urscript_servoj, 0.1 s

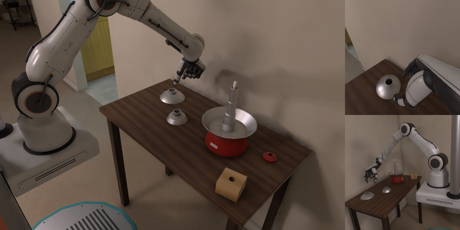R joints 10 38 90 43 48 -72, 734 44 143, -14 37 -92, 96 29 -3, 42, tips 21 23 177, 21 110 178, 9 62 105, -14 57 94, -30 55 85. Torso joints 553. Camera -99 -791 741, 56 60 -57, 73 -68 1
servoj([0.1827, 0.6577, 1.5680, 0.7537, 0.8381, -1.2538])
rq_move(176)
set_thumb([0.021, 0.023, 0.177])
set_index([0.021, 0.110, 0.178])
set_middle([0.009, 0.062, 0.105])
set_ring([-0.014, 0.057, 0.094])
set_little([-0.030, 0.055, 0.085])
set_torso([0.553])

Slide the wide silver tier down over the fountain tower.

servoj([0.1328, 0.7355, 1.5240, 0.8452, 0.8437, -1.3093])
set_middle([0.008, 0.062, 0.106])
